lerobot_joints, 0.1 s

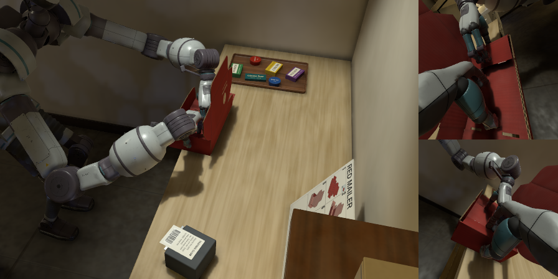R joints 78 30 -28 94 85 -86 -45, 759 -95 859, 3 21 -98, 10 97 21, 52, tips 21 22 153, 30 94 155, 6 95 155. L joints 85 32 -45 96 73 -77 -24, 775 58 821, 2 0 -100, -35 94 -1, 100, tips 20 3 153, 30 -118 155, 6 -117 154. Torso joints 332. Base. Camera 1090 -1298 1979, -16 72 -67, 97 23 2
{"right_j1.pos": 78.1, "right_j2.pos": 29.7, "right_j3.pos": -28.2, "right_j4.pos": 93.7, "right_j5.pos": 84.8, "right_j6.pos": -85.9, "right_j7.pos": -44.8, "right_grip.pos": 44, "right_thumb_x.pos": 21.0, "right_thumb_y.pos": 21.9, "right_thumb_z.pos": 153.5, "right_index_x.pos": 29.9, "right_index_y.pos": 94.1, "right_index_z.pos": 154.8, "right_middle_x.pos": 5.7, "right_middle_y.pos": 95.2, "right_middle_z.pos": 155.1, "left_j1.pos": 85.3, "left_j2.pos": 32.3, "left_j3.pos": -45.3, "left_j4.pos": 95.7, "left_j5.pos": 72.9, "left_j6.pos": -76.9, "left_j7.pos": -23.9, "left_grip.pos": 84, "left_thumb_x.pos": 20.4, "left_thumb_y.pos": 3.0, "left_thumb_z.pos": 152.9, "left_index_x.pos": 30.2, "left_index_y.pos": -118.3, "left_index_z.pos": 154.8, "left_middle_x.pos": 5.6, "left_middle_y.pos": -117.0, "left_middle_z.pos": 153.6, "t1.pos": 331.7, "forward.pos": 0.0, "left.pos": 0.0, "turn_left.pos": 0.0}

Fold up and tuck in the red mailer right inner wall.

{"right_j1.pos": 78.9, "right_j2.pos": 30.1, "right_j3.pos": -30.2, "right_j4.pos": 93.5, "right_j5.pos": 82.6, "right_j6.pos": -87.3, "right_j7.pos": -44.1, "right_grip.pos": 42, "right_thumb_x.pos": 21.7, "right_thumb_y.pos": 22.4, "right_thumb_z.pos": 153.4, "right_index_x.pos": 29.9, "right_index_y.pos": 90.5, "right_index_z.pos": 154.8, "right_middle_x.pos": 5.1, "right_middle_y.pos": 94.0, "right_middle_z.pos": 154.9, "left_j1.pos": 84.4, "left_j2.pos": 32.1, "left_j3.pos": -45.7, "left_j4.pos": 94.7, "left_j5.pos": 72.9, "left_j6.pos": -76.4, "left_j7.pos": -24.8, "left_grip.pos": 84, "left_thumb_x.pos": 22.4, "left_thumb_y.pos": 1.1, "left_thumb_z.pos": 152.9, "left_index_x.pos": 30.4, "left_index_y.pos": -118.4, "left_index_z.pos": 154.8, "left_middle_x.pos": 5.5, "left_middle_y.pos": -119.3, "left_middle_z.pos": 155.3, "t1.pos": 331.0, "forward.pos": 0.0, "left.pos": 0.0, "turn_left.pos": 0.0}
